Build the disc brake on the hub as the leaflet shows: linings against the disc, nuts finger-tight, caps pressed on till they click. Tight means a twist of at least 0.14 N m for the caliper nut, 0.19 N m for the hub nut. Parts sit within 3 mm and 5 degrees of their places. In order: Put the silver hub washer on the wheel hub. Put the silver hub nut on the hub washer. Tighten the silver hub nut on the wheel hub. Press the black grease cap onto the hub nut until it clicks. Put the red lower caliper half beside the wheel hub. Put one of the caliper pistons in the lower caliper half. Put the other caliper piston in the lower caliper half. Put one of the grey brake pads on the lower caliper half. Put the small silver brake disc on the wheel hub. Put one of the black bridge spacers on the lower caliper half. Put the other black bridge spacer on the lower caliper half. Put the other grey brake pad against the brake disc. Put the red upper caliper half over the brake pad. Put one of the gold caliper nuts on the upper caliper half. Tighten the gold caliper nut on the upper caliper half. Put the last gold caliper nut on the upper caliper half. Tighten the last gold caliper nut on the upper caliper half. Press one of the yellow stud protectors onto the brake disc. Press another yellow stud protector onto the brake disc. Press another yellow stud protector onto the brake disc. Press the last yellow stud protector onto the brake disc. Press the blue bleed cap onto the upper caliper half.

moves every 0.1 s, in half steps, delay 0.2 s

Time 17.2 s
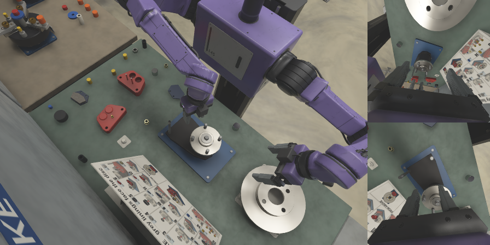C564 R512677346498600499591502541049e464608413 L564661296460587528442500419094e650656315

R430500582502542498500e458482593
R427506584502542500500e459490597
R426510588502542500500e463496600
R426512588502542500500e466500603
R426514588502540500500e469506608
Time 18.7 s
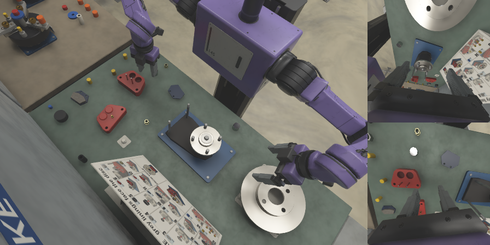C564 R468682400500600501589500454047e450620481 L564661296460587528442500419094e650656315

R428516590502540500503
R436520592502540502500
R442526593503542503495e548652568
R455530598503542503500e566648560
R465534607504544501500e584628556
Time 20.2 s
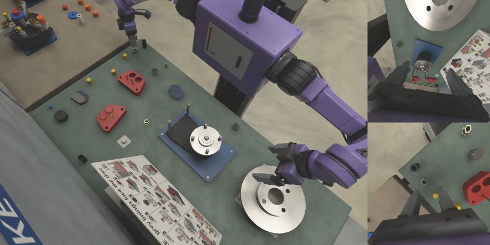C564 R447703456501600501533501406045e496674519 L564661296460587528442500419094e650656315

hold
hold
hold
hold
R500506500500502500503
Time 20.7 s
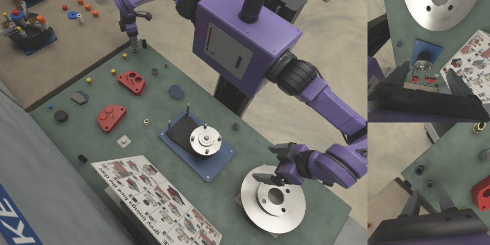C564 R447707459501600501533501406045e500674519 L564661296460587528442500419094e650656315

R500512500500502500497
R500524498502504500500e504502499
R501536496502504500500e506498501
R499544496e508500502
R498548498500504500500e510500502
R500544498e510500502
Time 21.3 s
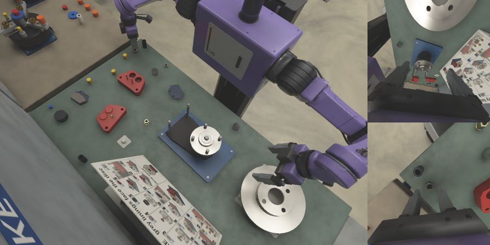C564 R447711458501600502531502405042e501674519 L564661296460587528442500419094e650656315

R502538498500502500503e507496504
R502528498e505492505
R502518500500500502496e503490505
R500508500
hold
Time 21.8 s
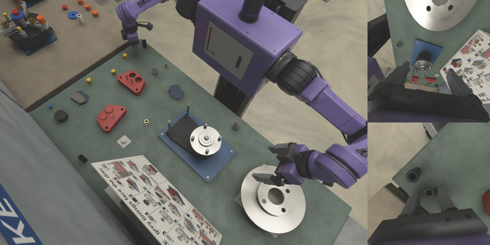C564 R447719458501600502529502404045e502673520 L564661296460587528442500419094e650656315

hold
R500500500
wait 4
R500500500500500500496
hold
R500500500500500500496
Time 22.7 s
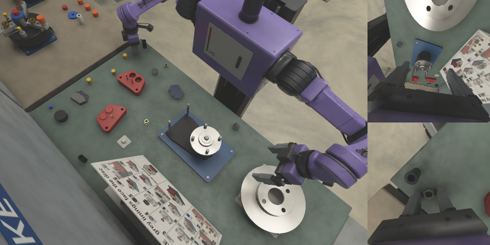C564 R447720458500600502529502404041e502673520 L564661296460587528442500419094e650656315

R500500500500500500496
R500500500500500500496
R500500500500500500496
R500500500500500500496
R500500500500500500496
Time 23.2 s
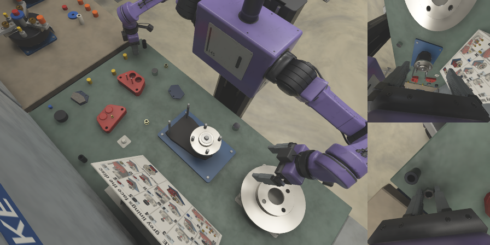C564 R447720458500600502529502404029e502673520 L564661296460587528442500419094e650656315

R500500500500500500496
R500500500500500500496
hold
R500500500500500500496
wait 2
R500490500
R498476500
R497454497500498500500
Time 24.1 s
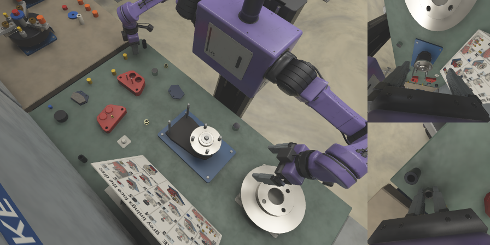C564 R447720458500600502529502404024e502673520 L564661296460587528442500419094e650656315

R495436495500494498500
R494424488500486498500
R496424481500478498500e461470501
R498434475498466500500e458480494
R498448471498458500500e459486493
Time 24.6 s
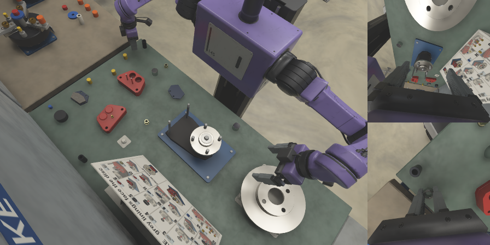C564 R446709457501600502534502406024e496667521 L564661296460587528442500419094e650656315

R498458471500454500500e459486493
R499462469500452500500e457486490
R499464469500452500500
R499464467500452500500
R502468466500450500500
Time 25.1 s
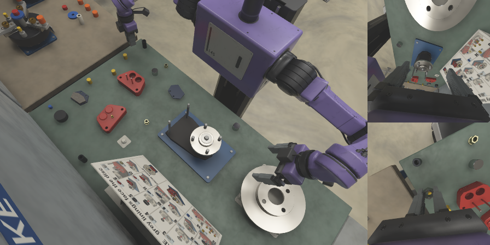C564 R446698451500600502561501420024e488664520 L564661296460587528442500419094e650656315

R503472462500450500500
R506478456500450500500
R506480454500450500500
R509482453500450500500
R510484455500452500500
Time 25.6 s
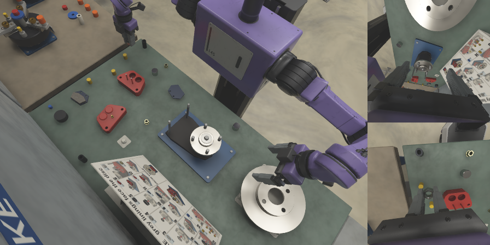C564 R446692444499600502585502447024e478660516 L564661296460587528442500419094e650656315

R510484455498452500500
R513484454498452500500
R511482453500450500500
R513482454500450500500
R511482453500450500500
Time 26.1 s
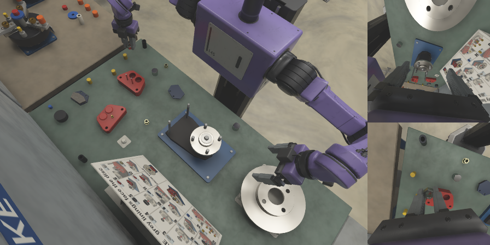C564 R448689434499600501598501480024e468655511 L564661296460587528442500419094e650656315

R511484453500452500500
R511484451500452500500
R511486451498450500500
R515486452498450500500
R521488454498450500500
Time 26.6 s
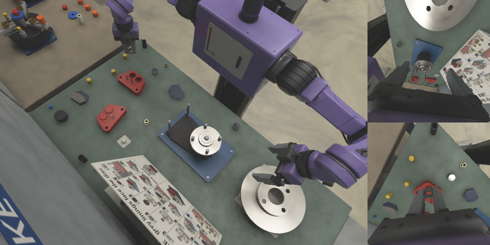C564 R449685424498600502599501516024e459649503 L564661296460587528442500419094e650656315

R529488453500452500500
R536490453500452500500
R537490453500452500500
R539490454498452500500
R539492456498452500500
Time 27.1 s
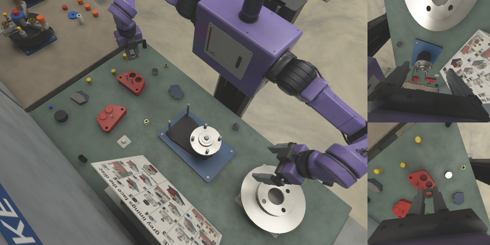C564 R454683414498600501587501550024e452641495 L564661296460587528442500419094e650656315

R541494456498450500500
R541494454500450500500
R542492452500450500500
R541492454500450500500
R541492456498450500500
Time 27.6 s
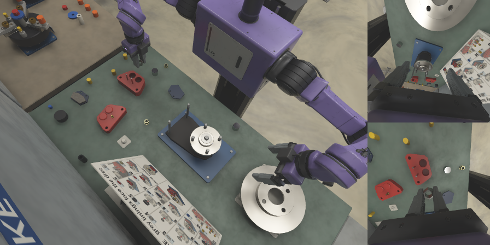C564 R462681404498600500564501577024e447634484 L564661296460587528442500419094e650656315

R539492458498452498500
R539492458498452498500
R539494456500452500500
R539494454500452500500
R537492453500450500500
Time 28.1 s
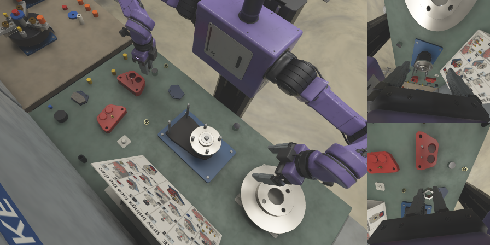C564 R470680395499600499533501594024e444628472 L564661296460587528442500419094e650656315

R537490455498450500500
R539490456498450500500
R541492456498452500500e496494436
R541492454500452500500
R539492454500452500500
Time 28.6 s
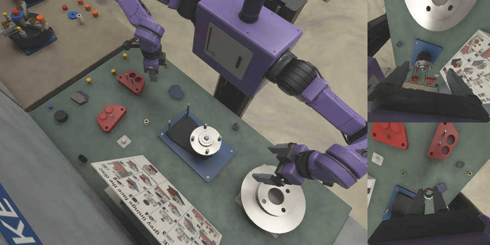C564 R478678385498600499497501600024e442624458 L564661296460587528442500419094e650656315

R537492453500450500500
R537492453498450500500
R539492454498450500500
R541492456498452500500e507508436
R539492456500452500500
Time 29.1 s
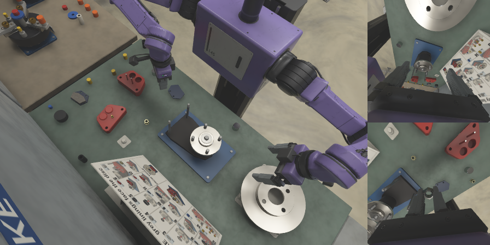C564 R486677374499600499462501593024e443623444 L564661296460587528442500419094e650656315

R539492456500452498500
R539492456500450498500
R541492456498450500500
R543492455498450500500
R543494457498452500500
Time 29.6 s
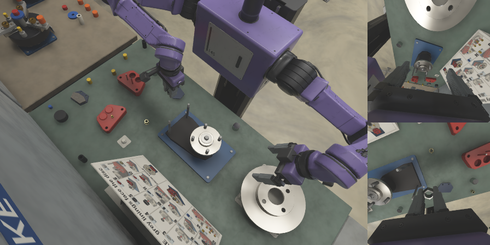C564 R494675364500600499432501573024e446624431 L564661296460587528442500419094e650656315

R541496456500452500500e522518441
R539498456498452500500e522522441
R539502458500450500500e523526444
R539502458498450500500
R536504459498452500500
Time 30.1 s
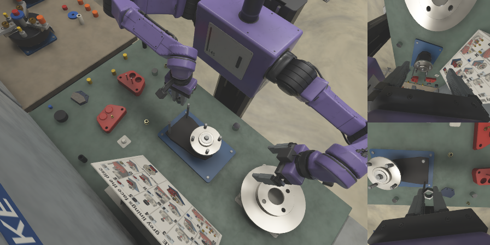C564 R503674354500600498411501545024e450627418 L564661296460587528442500419094e650656315

R536504459498452500500
R536504461500452500500
R535506463500450500500
R536506461500450500500e531532454
R534508461498450500500
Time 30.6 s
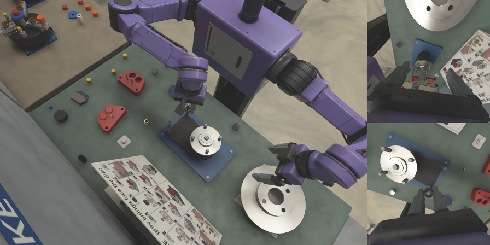C564 R511675346501600499401501511024e456631408 L564661296460587528442500419094e650656315

R534508459498452500500
R535508457498452500500
R537506457500452500500
R537506457500452500500
R536506459500452500500e543530463
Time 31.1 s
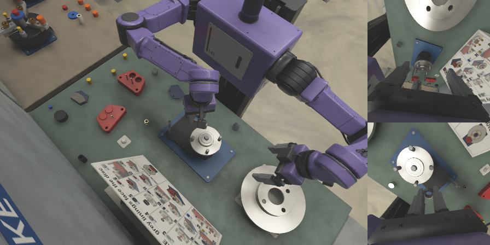C564 R519676337502600499403501475024e464637398 L564661296460587528442500419094e650656315

R536508461498452500500
R533514464498456500500
R527520471498462500500
R519526478498474500500
R513528487500484500500
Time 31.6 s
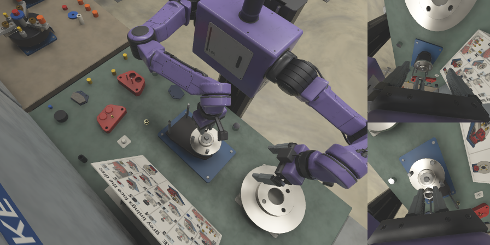C564 R526678329502600500417501444024e473643391 L564661296460587528442500419094e650656315

R506526493500492500500
R502520498
hold
hold
hold
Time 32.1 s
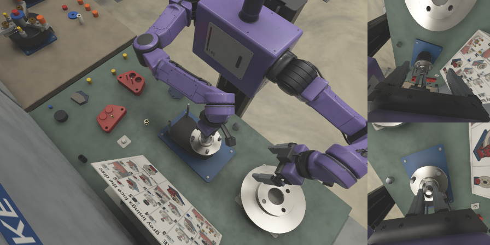C564 R529683326502600500423501436024e475647390 L564661296460587528442500419094e650656315

hold
R498502500
R498504500
R498506500
R498508500
R500510500
R500512500
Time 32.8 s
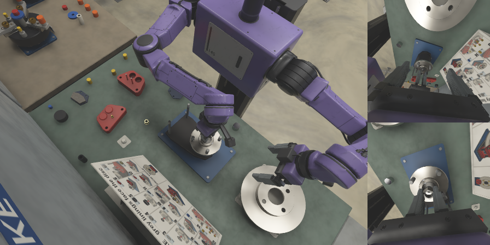C564 R528685326502600500423501436024e475648390 L564661296460587528442500419094e650656315

R500512500e502516498
R500510500
hold
R500504498
hold
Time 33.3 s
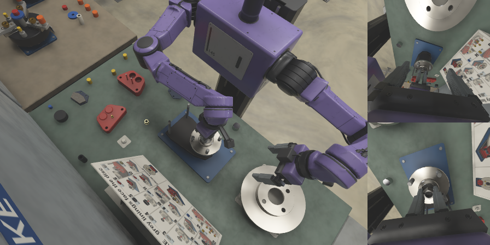C564 R528687326502600500423502436024e475650390 L564661296460587528442500419094e650656315

hold
hold
R500506500
R500508500
hold
R500510500
R500512500
R500514500
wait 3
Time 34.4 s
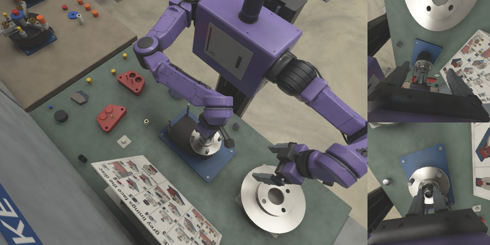C564 R528687326502600499423501436024e475650390 L564661296460587528442500419094e650656315

R500514500500516500500
R500514500500536500500
R498514500500564500500e493486505
R498514500502584500500e493478503
R498514500502598498500e495472503
R498514500502602498500e495468503
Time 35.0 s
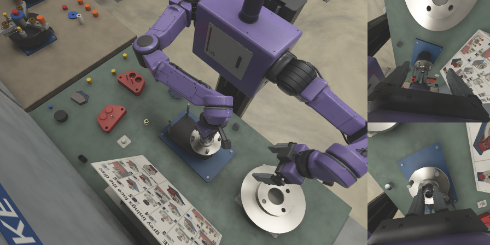C564 R528687326502600499411501455024e474647390 L564661296460587528442500419094e650656315

R498514500500604500500e495464505
R498514500500606500500e497464503
R498512502502606500500e499464504
R498512502502606500500e501462504
R498512502502606500500e503462505
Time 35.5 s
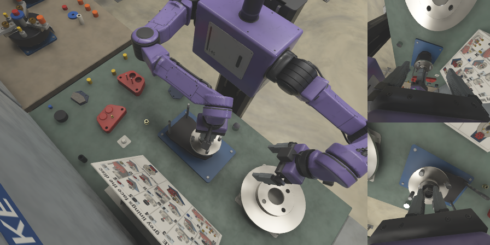C564 R527687326501600497404502527024e473639391 L564661296460587528442500419094e650656315

R498512502502606500500e505462505
R498512502500606500500e505462505
R498512502500606500500e507462506
R497512503500606500500e509460506
R497512503502604500500e511460507
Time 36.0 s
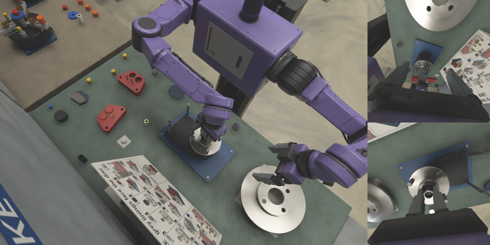C564 R526687327500600497448502586024e474630392 L564661296460587528442500419094e650656315

R497512503502604500500e513460505
R498512502502606498500e515462506
R497510503502606500500e517462506
R499510504502606500500e519462506
R499510504502606500500e523462507
